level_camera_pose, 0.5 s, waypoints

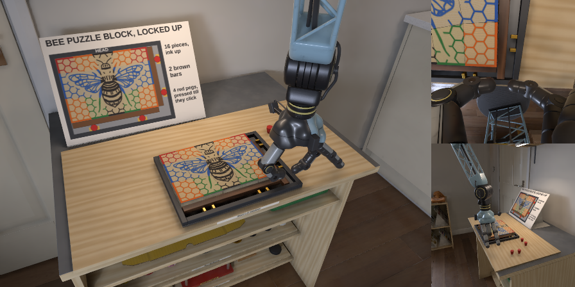R 181 541 577, 1 100 1, 92 -1 40, 18, tips 0 -24 158, 30 124 158, 0 18 159, -30 124 157. Camera 591, 1 62 79, 100 -1 0
R545635394501600501592499540018t500500500i500500500m500500500r500500500

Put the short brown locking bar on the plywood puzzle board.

R545640394501600501592499540017t500503500i500502498m500502501
